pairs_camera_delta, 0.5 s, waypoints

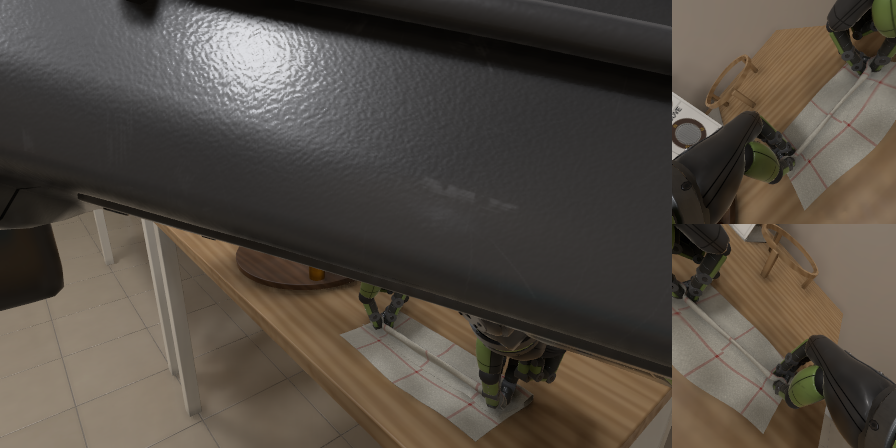R 191 198 522, 1 93 38, 66 -29 70, 0, tips 16 35 123, 24 47 124, 7 46 124, -10 42 57, -22 41 52. L 75 142 661, 1 93 37, -93 14 -33, 0, tips 16 -34 124, 23 -47 124, 5 -46 123, -10 -42 57, -21 -42 52. Base. Camera 395, -1 -93 -38

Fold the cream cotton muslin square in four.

R: position x=-11 y=+4 z=-8 grip=+26 thumb thumb_x=-1 thumb_y=-6 thumb_z=+1 index index_x=-1 index_y=+25 index_z=+1 middle middle_x=+0 middle_y=+20 middle_z=+1 ring ring_x=+0 ring_y=-1 ring_z=+8 little little_x=+1 little_y=-1 little_z=+6 | L: position x=-13 y=+5 z=-7 rotation rx=+0.0 ry=+0.0 rz=+0.1 grip=+26 thumb thumb_x=-1 thumb_y=+6 thumb_z=+1 index index_x=+0 index_y=-25 index_z=-1 middle middle_x=+1 middle_y=-20 middle_z=+2 ring ring_x=+0 ring_y=+1 ring_z=+8 little little_x=+0 little_y=+1 little_z=+5 | base forward=+0 left=+0 turn_left=+0.0
